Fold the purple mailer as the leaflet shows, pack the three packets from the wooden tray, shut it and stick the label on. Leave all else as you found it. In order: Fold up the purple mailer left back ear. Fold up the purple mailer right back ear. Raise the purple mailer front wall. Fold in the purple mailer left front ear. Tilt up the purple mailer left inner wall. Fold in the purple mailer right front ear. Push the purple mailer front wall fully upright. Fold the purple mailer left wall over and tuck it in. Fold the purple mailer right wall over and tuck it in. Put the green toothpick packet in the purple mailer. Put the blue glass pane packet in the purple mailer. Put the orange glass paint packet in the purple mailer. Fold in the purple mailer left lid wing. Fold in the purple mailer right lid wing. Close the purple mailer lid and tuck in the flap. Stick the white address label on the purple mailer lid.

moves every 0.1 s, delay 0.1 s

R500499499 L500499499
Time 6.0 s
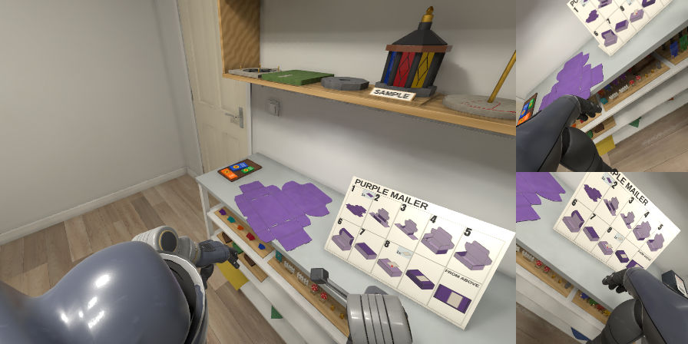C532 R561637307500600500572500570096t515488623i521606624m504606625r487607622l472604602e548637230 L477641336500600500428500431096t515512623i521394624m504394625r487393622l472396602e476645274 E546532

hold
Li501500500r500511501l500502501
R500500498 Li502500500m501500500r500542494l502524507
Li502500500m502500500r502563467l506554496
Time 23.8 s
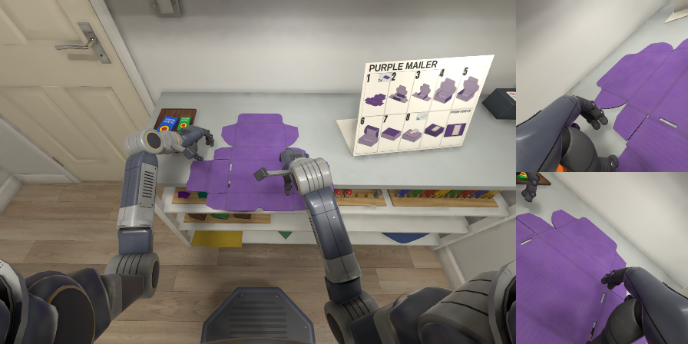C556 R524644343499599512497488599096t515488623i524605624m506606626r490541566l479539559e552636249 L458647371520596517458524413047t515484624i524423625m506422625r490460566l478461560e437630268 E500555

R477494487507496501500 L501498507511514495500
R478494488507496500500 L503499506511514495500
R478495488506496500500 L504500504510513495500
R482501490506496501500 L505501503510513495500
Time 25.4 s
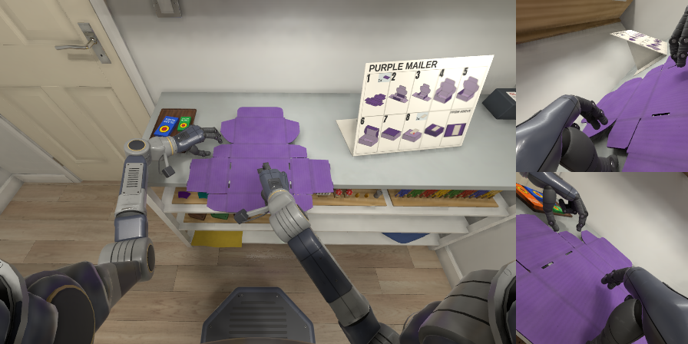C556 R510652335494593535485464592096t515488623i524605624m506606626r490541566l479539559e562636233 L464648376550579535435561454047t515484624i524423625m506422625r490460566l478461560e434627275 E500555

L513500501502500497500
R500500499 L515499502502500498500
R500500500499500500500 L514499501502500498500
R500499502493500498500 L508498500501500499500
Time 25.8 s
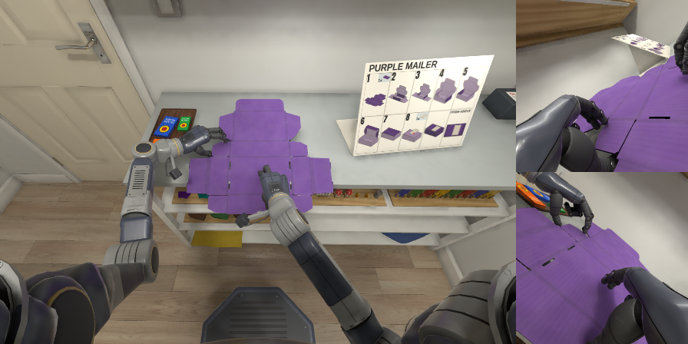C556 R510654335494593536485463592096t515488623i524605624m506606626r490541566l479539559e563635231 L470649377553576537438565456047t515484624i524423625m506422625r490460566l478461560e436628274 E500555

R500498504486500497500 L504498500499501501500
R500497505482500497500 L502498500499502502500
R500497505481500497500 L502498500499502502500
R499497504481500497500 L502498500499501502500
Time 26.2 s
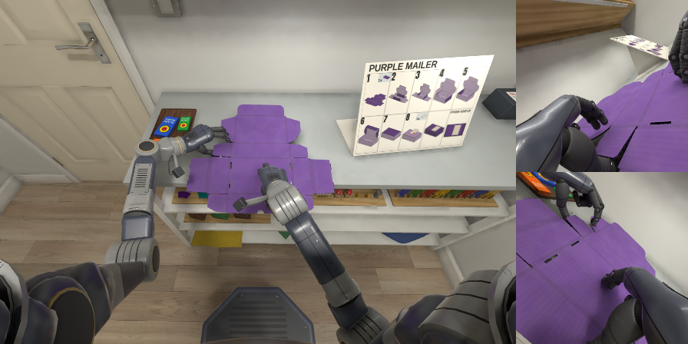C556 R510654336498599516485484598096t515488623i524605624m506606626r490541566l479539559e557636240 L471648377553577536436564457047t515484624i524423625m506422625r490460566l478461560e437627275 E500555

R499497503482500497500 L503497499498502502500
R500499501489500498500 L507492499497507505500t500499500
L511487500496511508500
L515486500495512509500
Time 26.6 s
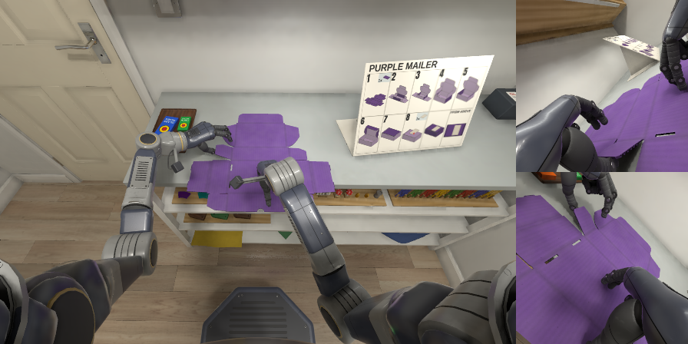C556 R510652337501600496484504599096t515488623i524605624m506607625r490541566l479539559e549635253 L474646377550581529429558460047t515485624i524423625m506422625r490460566l478461560e436625278 E500555

L516488499495513509500
L518490499496513510500t500498500
L521492498497513510500
L525496497497513509500
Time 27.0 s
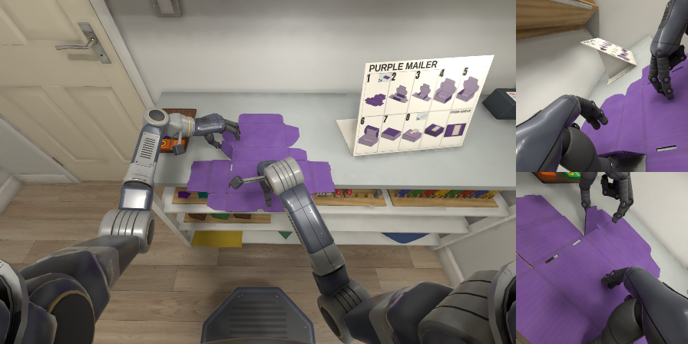C556 R510652337501600496484504599096t515488623i524605624m506607625r490541566l479539559e549635253 L480642377542590515415544472048t515485624i524423625m506422625r490460566l478461560e434618288 E500555

L528500497498513508500
L530507498499511506500t501498500
Rm501499500 L528513498499507503500
L521516498500504501500t501498500
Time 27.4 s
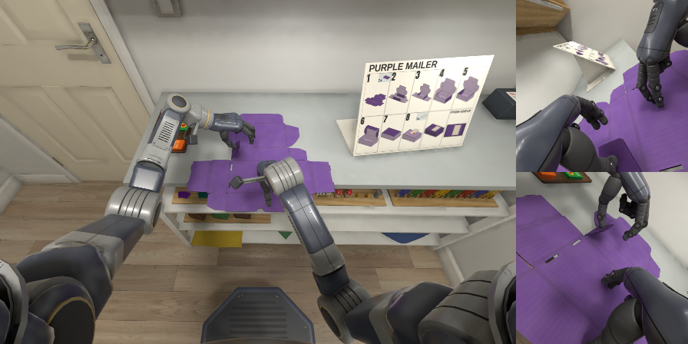C556 R510652337501600496484504599096t515488623i524605624m506607625r490541566l479539559e549635253 L492644376534594505407534486047t515484624i524423625m506422625r490460566l478461560e438611297 E500555

L514516499
Rm501499501 L507510499
hold
R500502499
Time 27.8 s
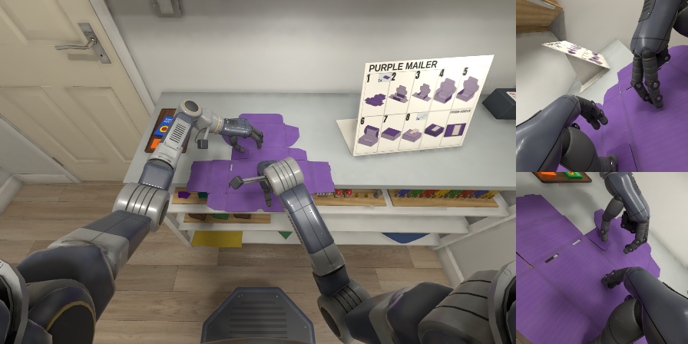C556 R510652337501600496484504599096t515488623i524605624m506607625r490541566l479539559e549635253 L497649376534594505407534489046t515483624i524423625m506422625r490460566l478461560e442610299 E500555

Rm500498501
R501501499t500504501i500493501m500494500 L499500499t501504500i500496500m500497500e496498501
R507495500t500512501i500483501m500487500 L493490499500501499500t501514500i500487500m500488500
R514487502 L484478499500502499500t502525499i500480500m500480500
R519482506501498501500t500513500i500487500m500488500 L473470498500497499500t502528498i500479500m500476500
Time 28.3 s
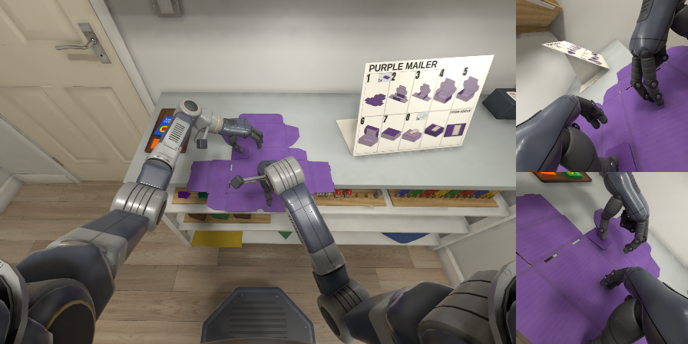C556 R511652337501600495484505599091t515493624i524597625m506601625r490541566l479539559e549635253 L496648375534594504407534489054t515487625i524418626m506418625r490460566l478461560e440609299 E500555

R521483510504495503500t500512500i500487500m500488500 L468470496500491500500t500519497
R521488513506492504500t500513500i500494500m500488500 L474477490499487500500t499507499i500493499
R521494514507490505500t500511500i500495500m500489500 L486485484499484500500i500497499
R521497516508490505500t500505500i500497500m500495500 L497494478500483501500t499498501
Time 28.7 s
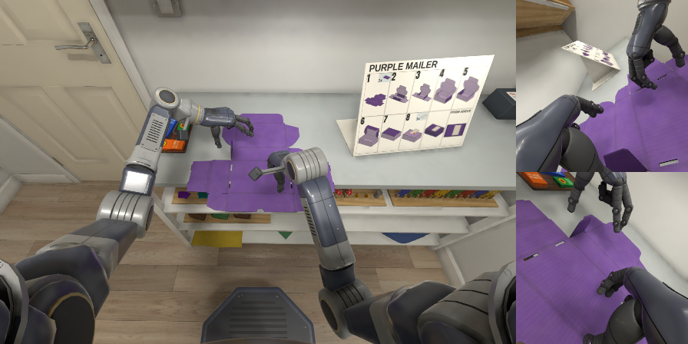C556 R519645341498600500477499597059t515509624i524580625m506585625r490541566l479539559e550635254 L484636374533594508409534479096t516514622i524397625m506394626r490460566l478461560e434613294 E500555

R521497516509490505500t500503500m500496500 L505498475500483501500
R521497516509490505500t500502500r500500499 L507500474499483500500
R521498516509490506500t500511499i499495500m500494499r500500497l500501498 L507501473499483500500
R521498516509490506500t500503500i500498500m500498500r500500499l501500500 L507501473500483501500
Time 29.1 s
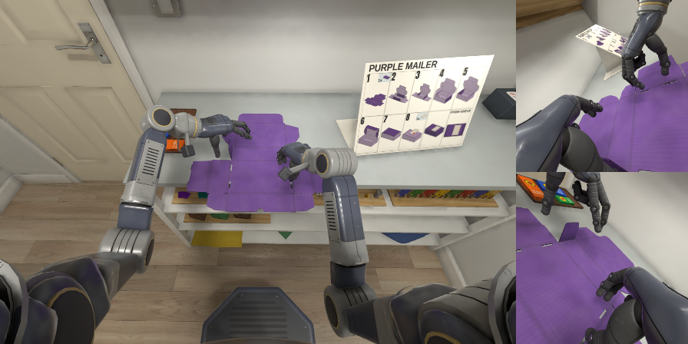C556 R528644349489599511463485592048t515515624i524578625m506578625r490541566l479539559e552635254 L484634364530594516417533455096t515512623i524394624m506394625r490460566l478461560e434625278 E500555

R521497516509490505500t500498500i500501500m500501500r500500501 L507501474500482501500
R521497517508490505500l500500501 L507501474500482500500
R520498517508490505500t500497500e499496517 L508503474499483500500
R520498516509490505500 L510505477499483501500
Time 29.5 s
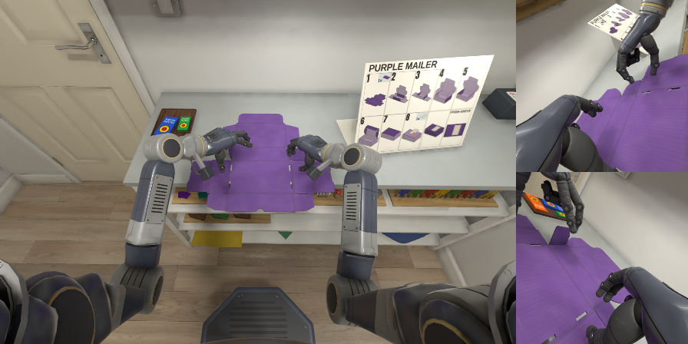C556 R537643357479595521451471582045t515517624i524577625m506577625r490540566l479539559e553634258 L487635353524594523432533434096t515512623i524394624m506394625r490460566l478461560e440633261 E500555

R520497516509490505500 L512508480500483501500
R520498517509490505500 L515510482500483501500
R518500517509489505500 L516512483499483501500
R513504517508490505500 L517513484499482500500
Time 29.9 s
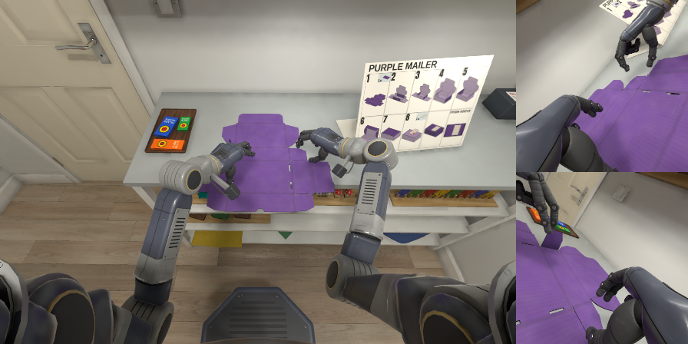C556 R545642365467590530442456569047t515516624i524577625m506578625r490541566l478539559e554632267 L491638344517595527452532418096t515512623i524394624m506394625r490460566l478461560e447636246 E500555

R506509516508490505500 L516514484500482500500
R500512515508491504500 L516513485500483501500
R498512513507492504500 L514511486500485501500
R498508507 L508506492500491500500
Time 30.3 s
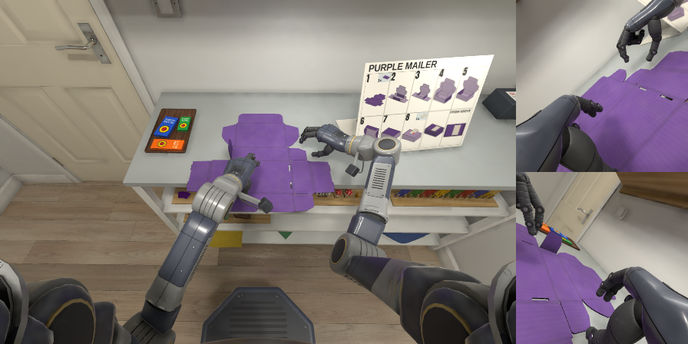C556 R548645373456583534436444553047t515516624i524577625m506578625r490541566l478539559e557628276 L498644338509595530475531408096t515512623i524394624m506394625r490460566l478461560e448636239 E500555

L502502497500497500500
R499499499
hold
hold
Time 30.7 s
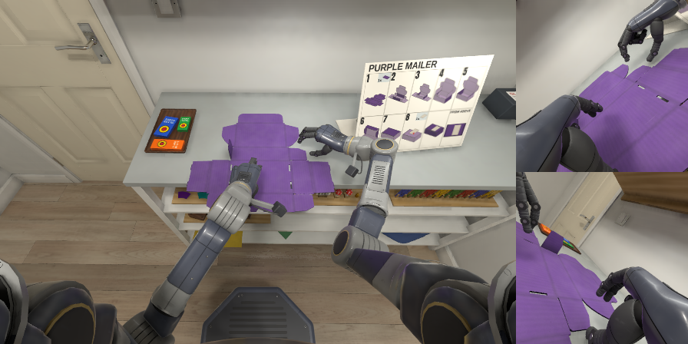C556 R547647375453581535436441549047t515516624i524577625m506578625r490541566l478539559e558626279 L500646336506595530482531407096t515512623i524394624m506394625r490460566l478461560e448636238 E500555

hold
hold
L499500500
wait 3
R500501499501500501500 L500508498502500500500
R501502498502500502500 L501516497504500499500
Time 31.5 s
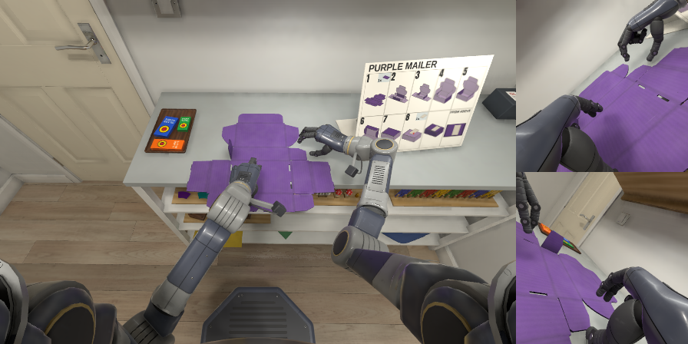C556 R547647375453581535436441549047t515516624i524577625m506578625r490541566l478539559e558626279 L500646336506595530482531407096t515512623i524394624m506394625r490460566l478461560e448636239 E500555

R501502497502500502500 L501518496505500499500
R500502498 L501516496505500499500
R494501499502500502500 L500510497
R488500501502500503500 L500503499
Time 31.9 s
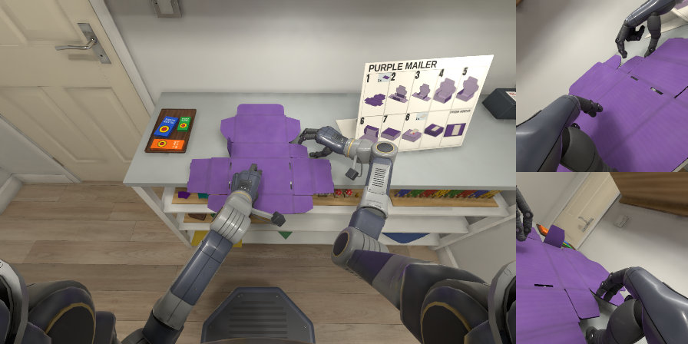C556 R547649375451579537437439548047t515516624i524577625m506578625r490541566l478539559e558627278 L501653335507593536482537409096t515512623i524394624m506394625r490460566l478461560e448635230 E500555

R485500501502500503500
R485499501502500502500 L500500500499500500500
R491498501501499500500 L500499502492500501500
R496497500499499499500 L500498504485500503500
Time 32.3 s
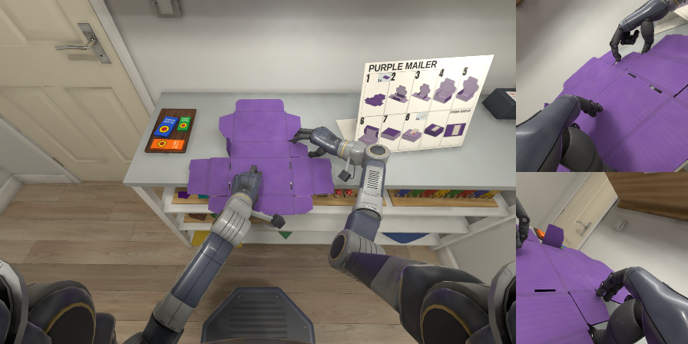C556 R542649376448576539440435546047t515516624i524577625m506578625r490541566l478539559e556627277 L501654335507593536483537409096t515512623i524394624m506394625r490460566l478461560e448635230 E500555

R498498501499499499500 L501497505482500504500
R498498500499498498500 L501497504481500504500
R498498499499498498500 L501497503481500503500
R497496499498498498500 L500498503483500503500e497491547
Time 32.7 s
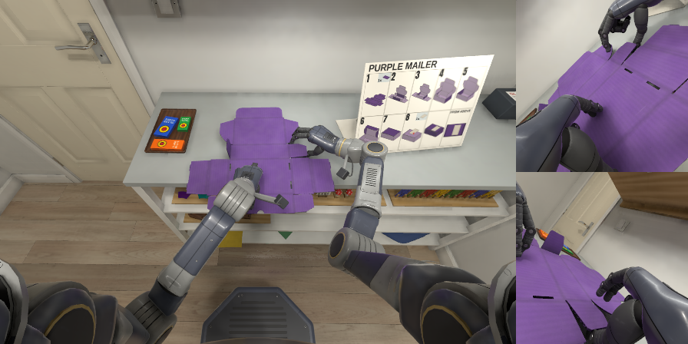C556 R541648376449577537437437545047t515516624i524577625m506578625r490541566l478539559e556627278 L501654336502599512482512402096t515512623i524394624m506393625r490460566l478461560e447636250 E500555

R493492500497494495500 L500499502489500502500
R489487501496489492500
R486487500495487491500
R484488500495487491500
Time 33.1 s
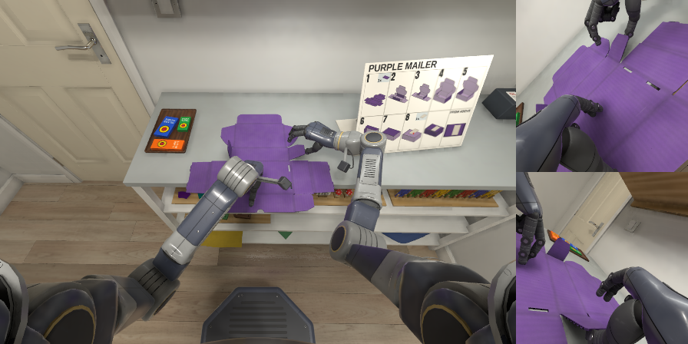C556 R538645376451582529429443541048t515515624i524578625m506578625r490541566l478539559e557624283 L501653337499600496481496402096t515512623i524394624m506394625r490460566l478461560e446633263 E500555

R482490499496487490500
R479492499496487490500t500502500 Lm501500501
R475496498497487491500
R472500498498487492500t500503500
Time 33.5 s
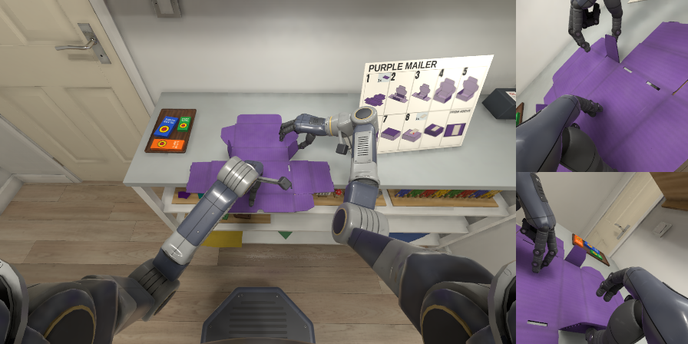C556 R530642376460590514414457529048t515514624i524578625m506578625r490541566l478539559e558617291 L501653337499600496481496402096t515512623i524394624m506394625r490460566l478461560e446633263 E500555

R471507498499490495500
R472513498499492498500t500503501
R479516499500496499500
R486516499
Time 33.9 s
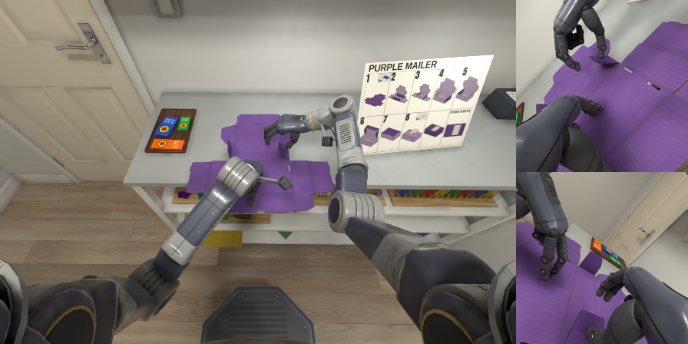C556 R519645375466594505407465516047t515516624i524578625m506578625r490541566l478539559e555612297 L501652337499600496481496402096t515512623i524394624m506394625r490460566l478461560e446633263 E500555

R494510499
R498503499
Rt501500499
hold
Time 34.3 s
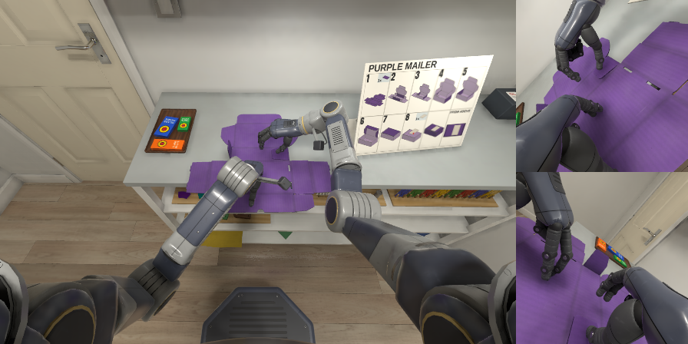C556 R515649375466594506407466515045t515518625i524578625m506578625r490541566l478539559e554612296 L501652337499600496482496402096t515512623i524394624m506393625r490460566l478461560e446633263 E500555

R500500499t501501499i500499500m500498500 L499502497t500496501i500504501m500505500
R506490499500498501500 L499498486t500488501i500512501m500512500
R514479498500497500500m500499500 L499493475501500499500i500513501
R523472497500499499500i500499500 L499492476508500495500t500487500i500511500m500512500
R528472494499502497500t500499500 L498494481513499492500t500488500i500511500m500512500
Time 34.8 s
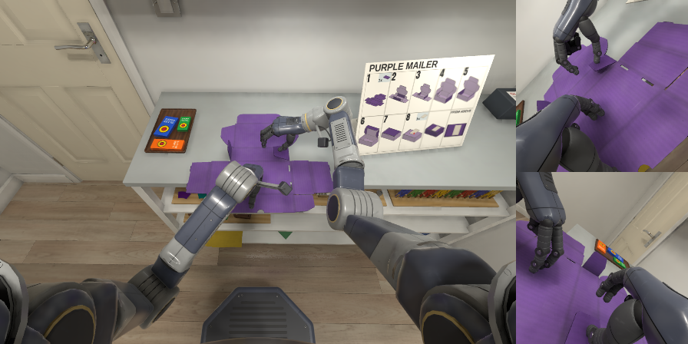C556 R518645374466594505407466512043t516518624i524577625m506576625r490541566l478539559e555611297 L501651331500600496481496402082t515502624i524406626m506403625r490460566l478461560e446634258 E500555

R520477487499502492500 L498497484515499491500t500487500i500511500m500512500
R507486480498500487500t499499500 L499498485517499491500t500493500i500511500m500512500
R492497475498498485500 L498498485517498491500t500495500i500504500m500505500
R484507473498498485500 L497499486517498491500t500497500i500503500m500504500
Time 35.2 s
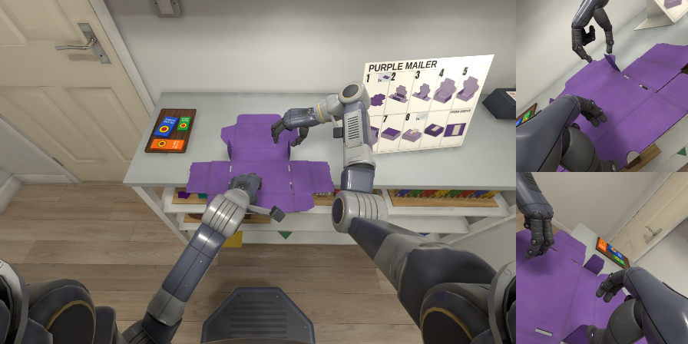C556 R526635370477597504404477514044t515518624i524576625m506576625r490541566l478539559e557613295 L501649325513598518484520403055t515488624i524419626m506418625r490460566l478461560e449635231 E500555

R483515475498498486500 L498501487517498491500t500497500m500502500
R485522479498498488500 L499504488517499492500t500495499i500504499m500504499l501500499
R491530487499499493500 L500511490517500495500t500498500i500501500m500501500l501500500
R497536495 L502516493517500497500
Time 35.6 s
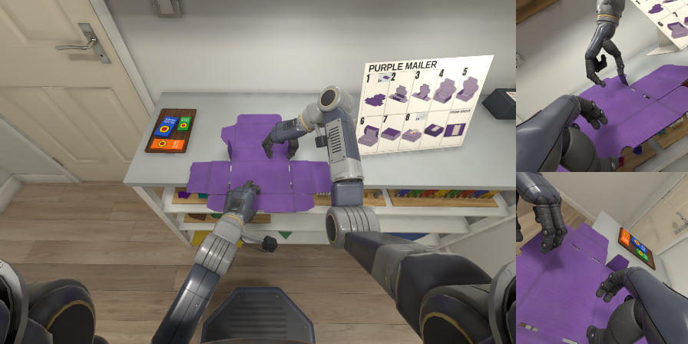C556 R521642359498600501401498512044t515518624i524576625m506576625r490541566l478539559e554619290 L501650321524587542490545411047t515485624i524423625m506422625r490460566l478461560e453627206 E500555

R500532499 L504514503513500498500
R501524500 L503508512507500499500
R500512500 L500503510
Rt499500501 L500501504
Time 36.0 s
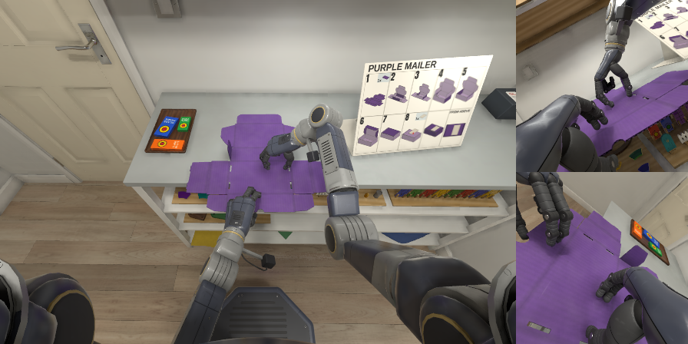C556 R520653359500600501401499512044t516517624i524576625m506576625r490541566l478539559e553622287 L501655323526578558492561421046t515484624i524422626m506422625r490460566l479461560e462622200 E500555

R501512499 L500500502
R501512499499500500500t499501501
Rm500500501
Rt498501501i499501501
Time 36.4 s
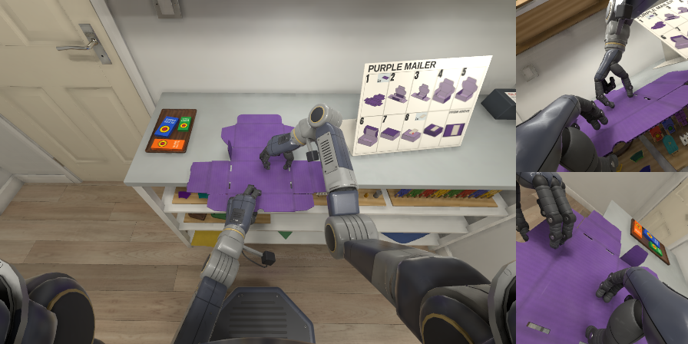C556 R520653359500600501401500512044t516517624i524575625m506576625r490541566l478539559e554621287 L502655324526577558492561421046t515484624i524422626m506422625r490460566l479461560e463622201 E500555

hold
Rm500501501 L501500502
Rt498501500
Ri499502501
L500501501
Ri499503500
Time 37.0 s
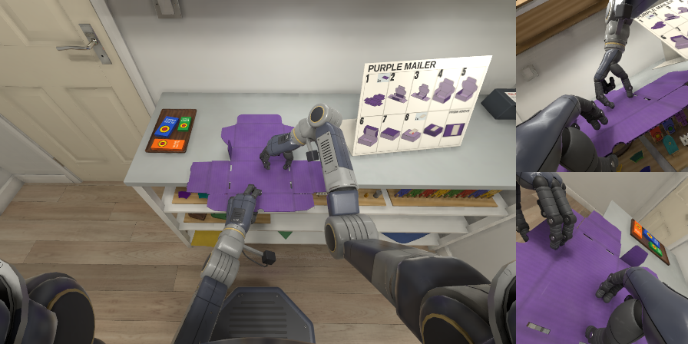C556 R520653359500600501401500512043t516517625i524575626m506576625r490541566l478539559e554621287 L502655325526577558492561421046t515484624i524422626m506422625r490460566l479461560e463623202 E500555

L500495503
R501513499t497501500 L500486505499499500500
Rm500501500 L500479508498499500500
Ri500502500 L500477511497498500500
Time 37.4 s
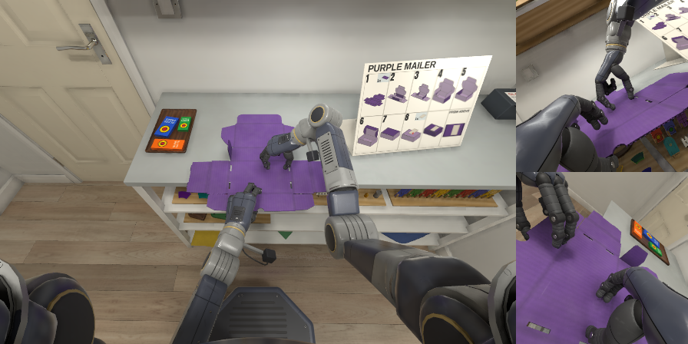C556 R520653359500600501401500512044t516517625i523576625m506576625r490541566l478539559e554622287 L502652325526578557493561421048t515486624i524422626m506422625r490460566l479461560e462623202 E500555

Ri501502500 L501477515495498500500
L500479519494497500500t501493500
L501484523494496500500t501490500
L500490526494495500500t502489500
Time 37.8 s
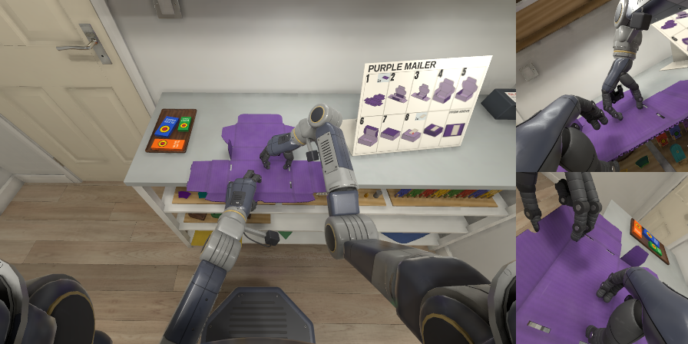C556 R520653360500600501401500512044t516518625i523576625m506576625r490541566l478539559e554622287 L502644330524582553495555417053t514491624i524422626m506422625r490460566l479461560e457629212 E500555

Rt496501500 L499497527495495500500t502487500
Ri501501501 L499503527495497500500t502486500
L499509526494499500500t502486499
L499513523494500500500
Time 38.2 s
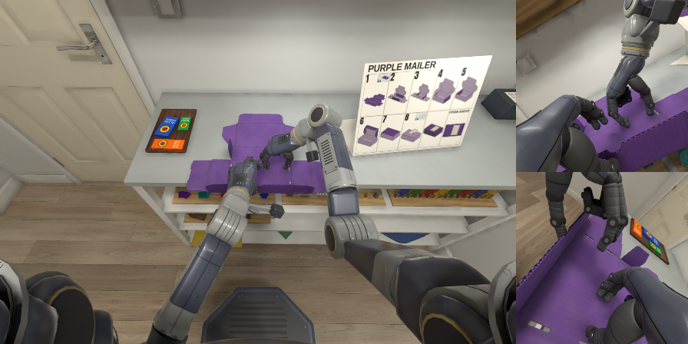C556 R520653360500600501401500513044t515518624i523577625m506576625r490541566l478539559e554622287 L502641340521586547500548412049t515486625i524422626m506422625r490460566l479461560e452635230 E500555

L499509512
L499499495503500500500
Rt496500499i501501500 L497494481506502500500
L492495473506506499500t500496500
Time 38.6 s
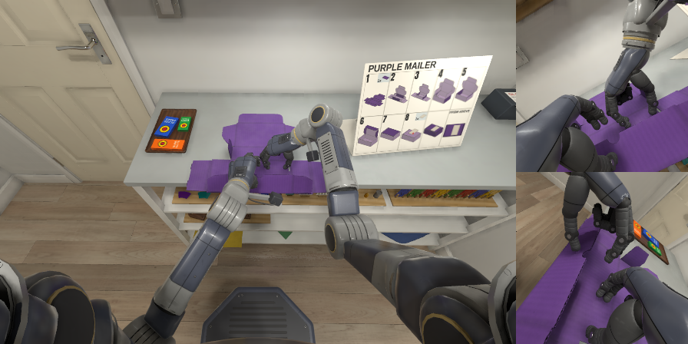C556 R520653359500600501401500513044t516518624i523576626m506577625r490541566l478539559e554622287 L502643343521587544500545411043t516480624i524422626m506422625r490460566l479461560e450636235 E500555

L485500475504509499500t500498500
L479505483502511499500t499501500
Rt498503500i500499500m500499500 L476507490500513498500t499502500
Rt500507500i500496500m500496499r500500498l501500498 L472507495499513498500t499505500
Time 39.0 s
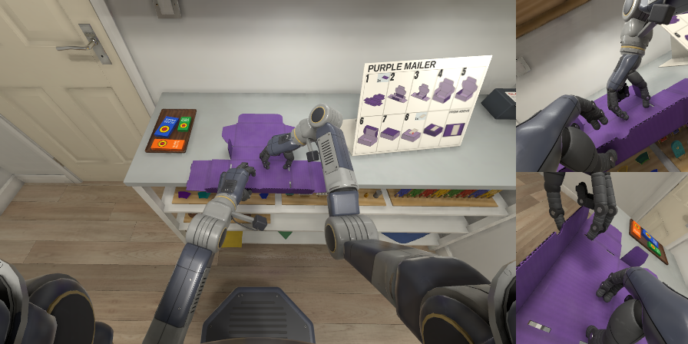C556 R520653360499600501401499513044t516517624i524577625m506577625r490541566l478539559e554622287 L496643334528584546489550414040t516478624i524422626m506422625r490460566l479461560e455631216 E500555

Rt500511499i500495499m500495499r500500497 L469506499499512499500t499505500
Rl501500497 L465504502500512499500
Rt500509499i500495500r500500497 L462504502500512499500
Rt500507500i500497500m500501500r500500497l500500498 L465503503500511499500t500501500
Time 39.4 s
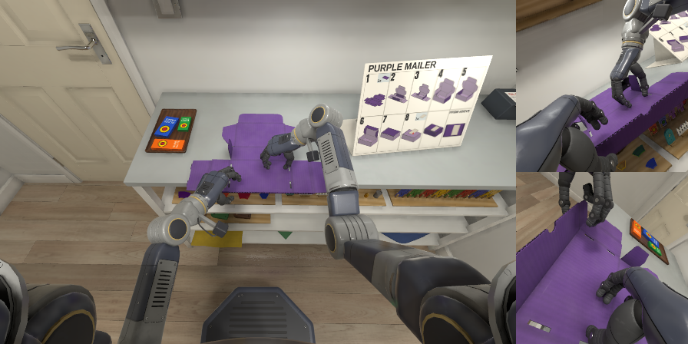C556 R520653359500600501401500512041t516518624i524576625m506572624r490540564l479539557e554622287 L483645332538584539474550417045t515483624i524422626m506422625r490460566l479461560e450631216 E500555

Rt499505500l500500498 L471502503500510499500
Rt499504500i500499500m500502500r500500497l500500498 L482501501500506500500
Rt499503501m500502501r499501498l500501499
Rt499502501i500500501r499501500l500501500
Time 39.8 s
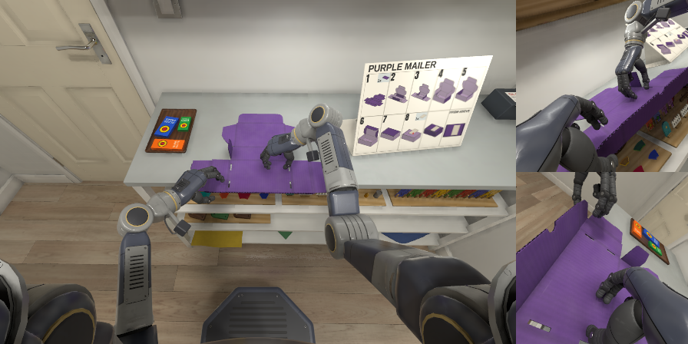C556 R520653359500600501401500512041t516518624i524575625m506573624r491540561l479540555e554621287 L471646332544583533464550422046t515483624i524422626m506422625r490460566l479461560e452634223 E500555

Rr500500502l500500502
Rt499501500m500501500r500500503 L501500502500501500500
Ri500501500l500499502 L500499507499506499500
Rt499501500r500500502l500500502 L500497513497512499500
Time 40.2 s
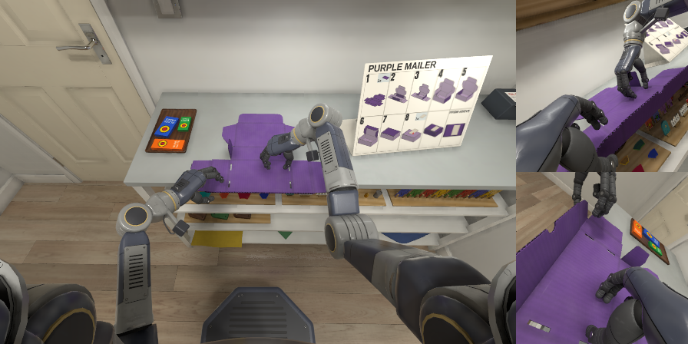C556 R520653360500600501401500512042t516518624i524574625m506575625r490541562l478540556e554621287 L471646333544584533463550422046t515483624i524422626m506422625r490460566l479461560e452634224 E500555

Rr500500502 L501496516496516499500
Rl501500501 L502495516496517499500
L505494515497517500500
Rl501499501 L509493515497518501500
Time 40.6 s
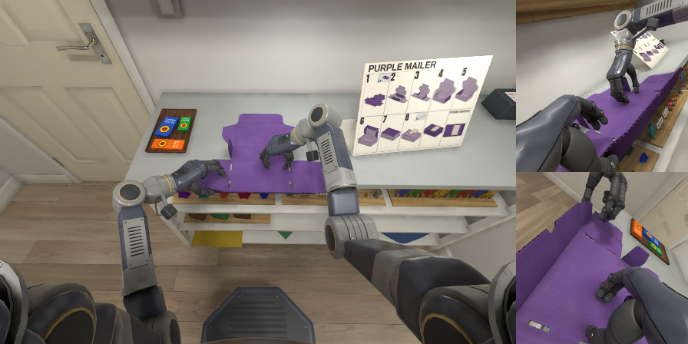C556 R520653359500600501401500512042t516518624i524575625m506575625r490541564l478540558e554621287 L472645338551584518448548429047t516485624i524422626m506422625r490460566l479461560e452636243 E500555

Rt499501500 L515492514498518502500t499499500
Rr500500501 L519492513498517502500t499498500
L525494509498516502500
L530496505497515500500t500497500
